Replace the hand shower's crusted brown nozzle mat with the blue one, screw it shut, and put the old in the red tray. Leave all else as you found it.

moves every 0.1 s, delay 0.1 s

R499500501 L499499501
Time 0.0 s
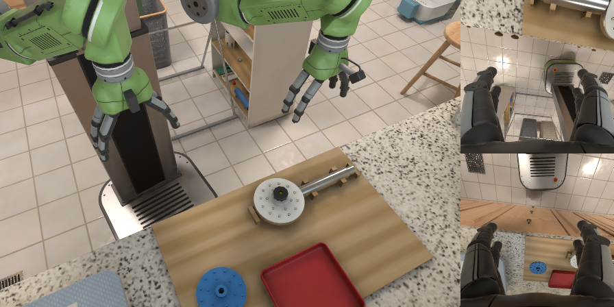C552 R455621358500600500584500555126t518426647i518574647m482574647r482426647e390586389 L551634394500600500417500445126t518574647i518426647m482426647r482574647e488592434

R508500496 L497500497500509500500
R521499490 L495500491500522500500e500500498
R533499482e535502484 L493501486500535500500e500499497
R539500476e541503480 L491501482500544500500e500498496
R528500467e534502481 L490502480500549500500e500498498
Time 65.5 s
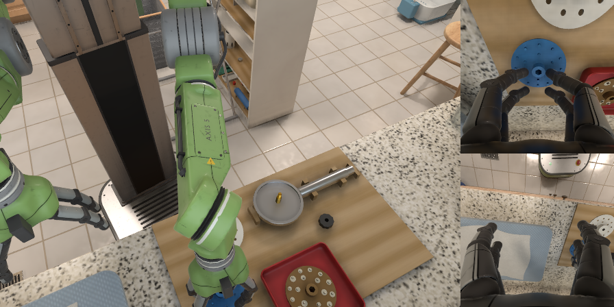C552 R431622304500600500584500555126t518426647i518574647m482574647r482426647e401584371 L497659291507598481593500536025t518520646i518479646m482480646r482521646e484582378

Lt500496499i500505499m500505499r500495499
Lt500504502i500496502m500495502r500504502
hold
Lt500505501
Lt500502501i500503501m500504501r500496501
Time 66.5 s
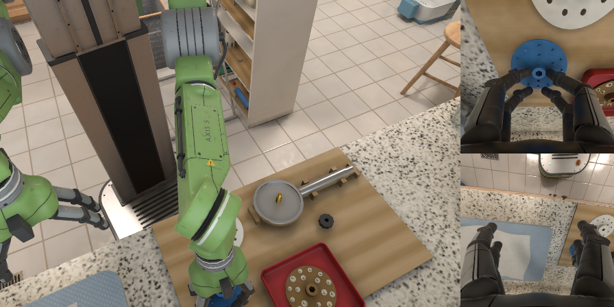C552 R431621304500600500584500555126t518426647i518574647m482574647r482426647e401584371 L497659291507598481593500536020t518520646i518484647m482487647r482514647e484582378

Li500505500m500506499r500494499
Li500501499m500506499r500494499
Lt500498499i500505498m500504498r500496498
Lt500491497i500514494m500512494r500488494
Lt500485494i500522490m500520489r500480489
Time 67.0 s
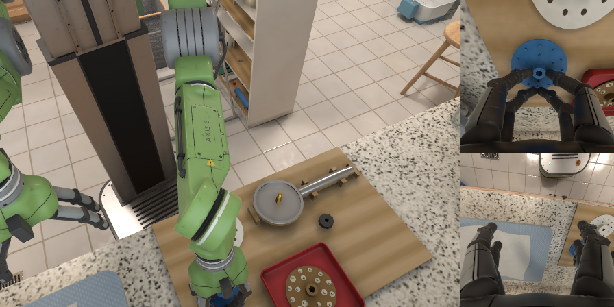C552 R431622304500600500584500555126t518426647i518574647m482574647r482426647e401584371 L497659291507598481593500536017t518519646i518486646m482493646r482507646e484582378

Lt500484493i500524488m500522487r500478487
Lt500484494i500524488r500479488
Lt500485494m500521488
hold
Lt500490496i500517493m500514493r500486493
Lt500495498i500511496m500508496r500492496
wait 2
L500493502t500491497i500514494m500512494r500487494
L500484502t500492498i500512496m500510496r500490496
L500471501499499500500t500493498i500510496m500509496r500491496
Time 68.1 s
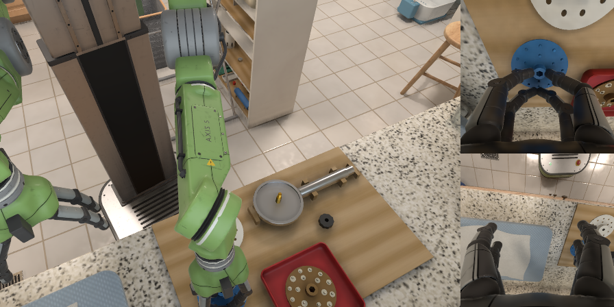C552 R431622304500600500584500555126t518426647i518574647m482574647r482426647e401584371 L497658291507598481593500536014t518518646i518488646m482494645r482506645e484582379

L501462503
L507462512500499500500t500491497i500513495m500511495r500489495
L515467523t500489496i500515493m500514493r500486493
L523481535501498500500t500488495i500518492m500516492r500484492
L528492542t500486495i500520491m500518491r500482491
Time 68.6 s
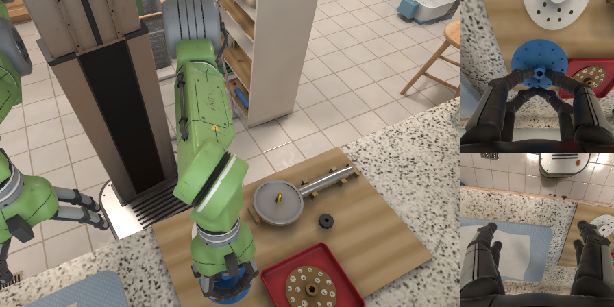C552 R431622304500600500584500555126t518426647i518574647m482574647r482426647e401584371 L502641297508598480593500538014t518518646i518488646m482495645r482506645e485582388

L530499546t500485494i500522489m500520489r500480489
L531499546500499500500t500484493i500523488m500521488r500479488
L531500546501498500500
L530500546501498500500
L529500544
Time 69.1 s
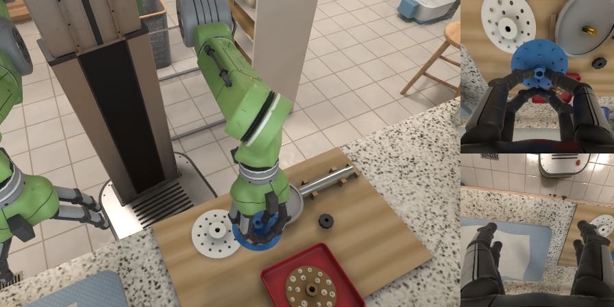C552 R432621304500600500584500555126t518426647i518574647m482574647r482426647e401584371 L518640321509598480591500540013t518518646i518488646m482495645r482505645e488589408

L527502542501499500500
L521506532501498500500
L514510521
L506507510t500487495i500520491m500518491r500482491
Lt500492497i500512495m500511495r500489495
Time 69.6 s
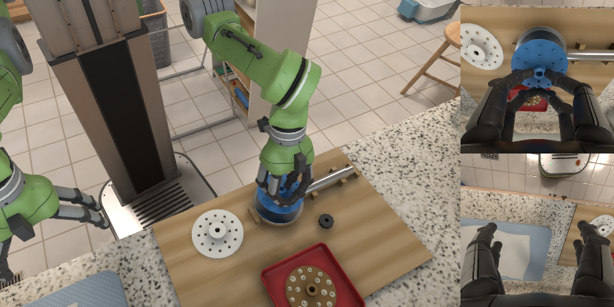C552 R432621305500600500584500555126t518426647i518574647m482574647r482426647e401584371 L529643337509598481591500542013t518518646i518488646m482495645r482505645e489592417

Lt500494498i500510496m500508496r500492496
hold
hold
L499500501r500491496
L497502500500500499500
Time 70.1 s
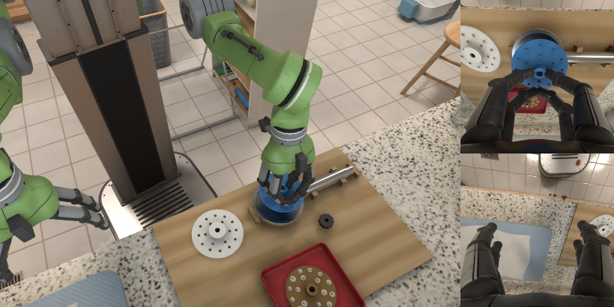C552 R431621304500600500584500555126t518426647i518574647m482574647r482426647e401584371 L529643337509598481591500542015t518519646i518488646m482494645r482506645e489592417

L497506500
L499510501
L500512501
L500512501
L500507501
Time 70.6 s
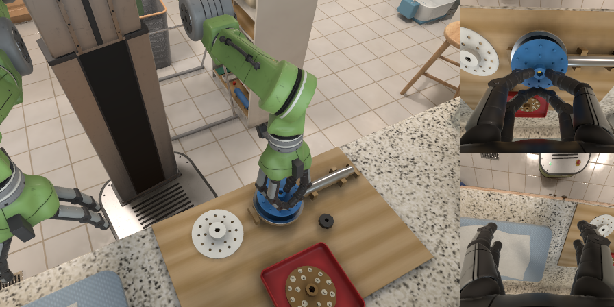C552 R431621304500600500584500555126t518426647i518574647m482574647r482426647e401584371 L528648337510598482591499542014t518519646i518488646m482494645r482506645e488594417

hold
hold
L499503501
L500508501
L500509501
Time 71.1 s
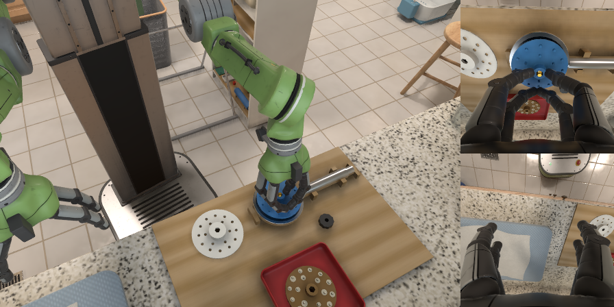C552 R431621304500600500584500555126t518426647i518574647m482574647r482426647e401584371 L528651337510598482591499542015t518519646i518488646m482494645r482506645e488595418

L500508501
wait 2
L500499501
hold
Lt500495498i500507497m500507497r500493497
Lt500498499i500503499m500502499r500498499
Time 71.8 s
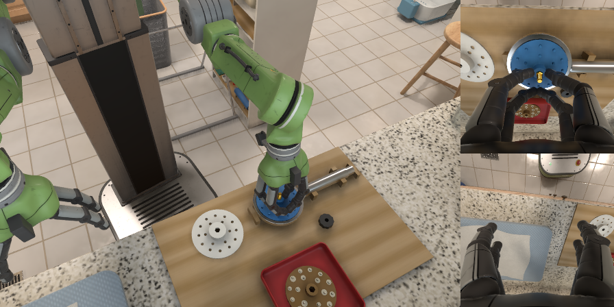C552 R431621304500600500584500555126t518426647i518574647m482574647r482426647e401584371 L528653337510598481591499542016t518519646i518487646m482493646r482507646e488595418

Lt500501500i500499500m500499500r500501500
Lt500501500i500499500m500499500r500501500
Lt500502500i500498500m500498500r500502500
L499499501t500503500i500498500m500498500r500502500
L499497501500499500500t500506500i500493500m500493500r500507500
L499487501501498500500t500508500i500490500m500484501r500516501
L498477500501495501500t500505500i500491500m500485501
L493474498502490502500t500501500r500511501
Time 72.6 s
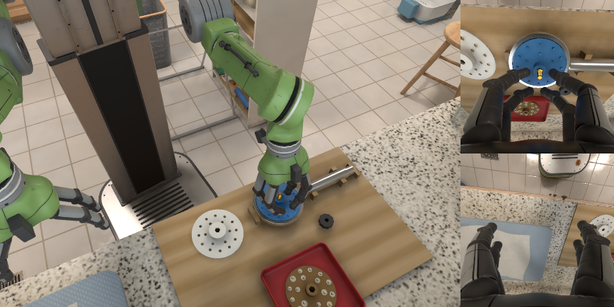C552 R432621304500600500584500555126t518426647i518574647m482574647r482426647e401584371 L528648337510598483589499546034t518528646i518478646m482481646r482520646e488593417

L484476495503485503500t500497500m500494500r500505500
L473485491504483503500
L464494488504483503500
L460499486504483504500r500501500
L459499486503482504500
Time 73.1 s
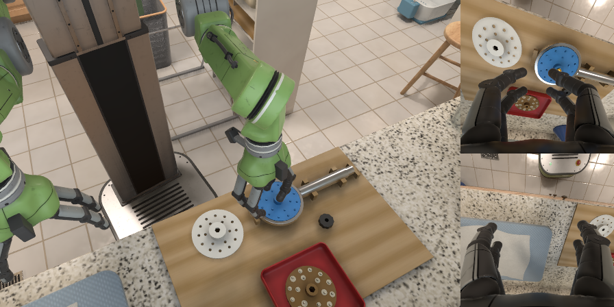C552 R431621304500600500584500555126t518426647i518574647m482574647r482426647e401584371 L513642332509599492572500570034t518525646i518475646m482475646r482525646e485587411

L460500486503482504500
L462502487503482504500
L468509490502483505500
L477516493502483505500
L488521497501486504500
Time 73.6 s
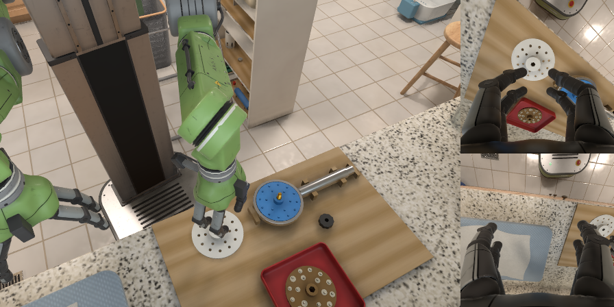C552 R431621304500600500584500555126t518426647i518574647m482574647r482426647e401584371 L495646326503600499545499589034t518525646i518475646m482475646r482525646e482583403

L496521499500489503500
L500514501500494502500
hold
hold
L500499502
